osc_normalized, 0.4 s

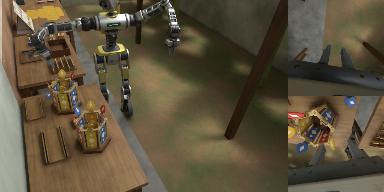R 360 -540 329, 3 27 -96, -93 -36 -13, 64. L 452 393 340, 1 0 -100, -7 100 0, 30. Base. Camera 1920 -434 1233, -72 30 -63, 34 94 5

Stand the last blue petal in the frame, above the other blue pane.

[-0.105, -0.154, -0.156, -0.298, -0.152, 0.273, -0.16, 0.000, 0.000, 0.000, 0.000, 0.000, 0.000, 0.46, 0.000, 0.000, 0.000]
